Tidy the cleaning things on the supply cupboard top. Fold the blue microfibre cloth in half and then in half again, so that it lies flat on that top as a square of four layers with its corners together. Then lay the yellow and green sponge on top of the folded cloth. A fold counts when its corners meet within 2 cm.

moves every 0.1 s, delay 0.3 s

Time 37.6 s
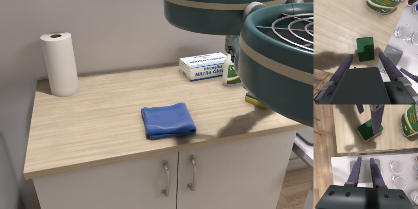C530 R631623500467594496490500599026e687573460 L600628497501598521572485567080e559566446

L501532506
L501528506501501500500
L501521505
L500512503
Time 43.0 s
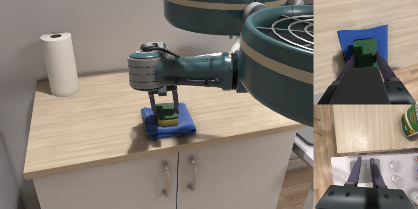C530 R631623500467594496490500599026e686573460 L511637465513598517598484513064e498568400

L499495499
L499486497
L498474493
L498465488
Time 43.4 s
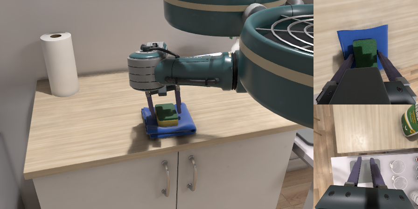C530 R631623500467594496490500599026e686573460 L511637465513598517598484513075e498568400

L500460482
L502460478
L504464477
L504471479
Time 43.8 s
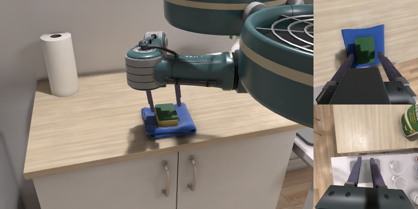C530 R631623500467594496490500599026e686573460 L510627462513598518598485513075e497565397

L504481485
L502491492
L501498497
hold
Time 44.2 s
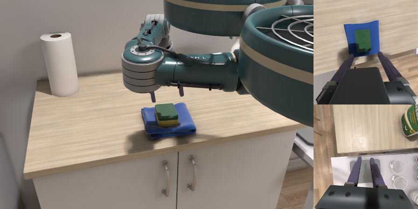C530 R631623500467594496490501599026e686573460 L511614454513598518598485513075e496562389

hold
hold
hold
hold
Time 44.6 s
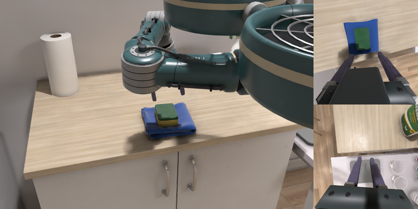C530 R631623500467594496490500599026e686573460 L511613452513598517598485513075e496561387

hold
hold
hold
hold
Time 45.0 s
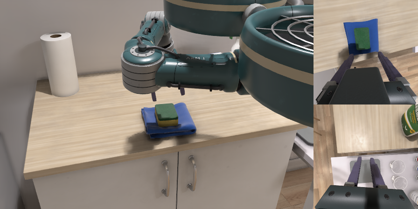C530 R631623500467594496490500599026e686573460 L511613452513598517598485513075e496561387

hold
hold
hold
hold
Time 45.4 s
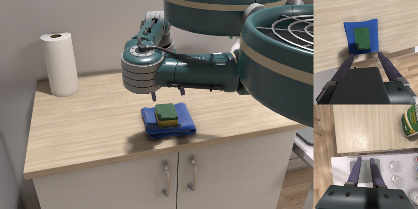C530 R631623500467594496490500599026e686573460 L511613452513598517598485513075e496561387

done
